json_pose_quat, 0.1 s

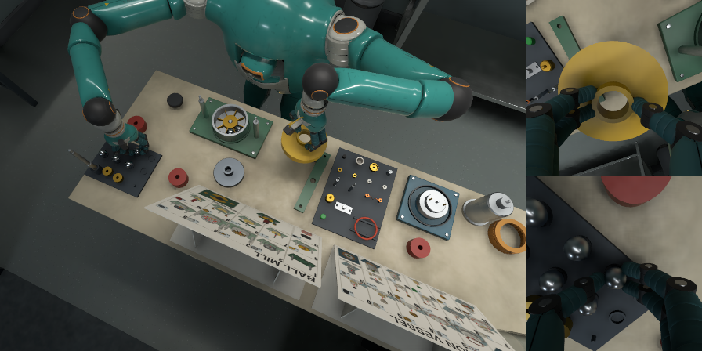R 544 -271 28, 0 -1 -100, -70 71 0, 17, tips 0 -18 145, 12 16 146, -12 16 146. L 361 228 184, 0 0 -100, -50 -87 0, 36, tips 0 27 145, 12 -26 146, -12 -27 146. Base. Camera 756 271 917, -31 -13 -94, -39 92 0
{"right": {"position": [0.544, -0.271, 0.028], "rotation": [0.001, 0.379, -0.925, 0.003], "gripper": 0.017, "thumb": [0.000, -0.018, 0.145], "index": [0.012, 0.016, 0.146], "middle": [-0.012, 0.016, 0.146]}, "left": {"position": [0.361, 0.228, 0.184], "rotation": [0.001, -0.966, 0.258, -0.001], "gripper": 0.036, "thumb": [0.000, 0.027, 0.145], "index": [0.012, -0.026, 0.146], "middle": [-0.012, -0.027, 0.146]}, "base": [0.000, 0.000, 0.000]}

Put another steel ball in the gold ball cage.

{"right": {"position": [0.544, -0.271, 0.041], "rotation": [0.000, 0.379, -0.925, 0.003], "gripper": 0.002, "thumb": [0.000, -0.010, 0.142], "index": [0.012, 0.010, 0.144], "middle": [-0.012, 0.009, 0.144]}, "left": {"position": [0.361, 0.228, 0.185], "gripper": 0.022, "thumb": [0.000, 0.003, 0.136], "index": [0.012, -0.008, 0.140], "middle": [-0.012, -0.007, 0.139]}}
